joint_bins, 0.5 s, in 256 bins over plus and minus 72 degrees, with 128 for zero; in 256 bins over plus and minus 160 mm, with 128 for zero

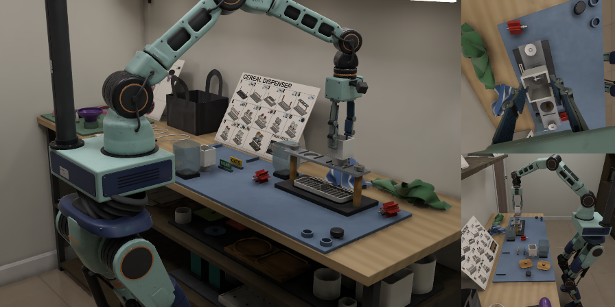R joints 13 44 -19 74 14 65 57, 574 -249 203, 0 0 -100, -100 1 0, 51. Torso joints 389. Base. Camera -706 -1271 669, 62 73 -30, 76 -64 1

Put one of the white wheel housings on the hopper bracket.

128 128 128 129 128 127 128 73 128 128 128 128
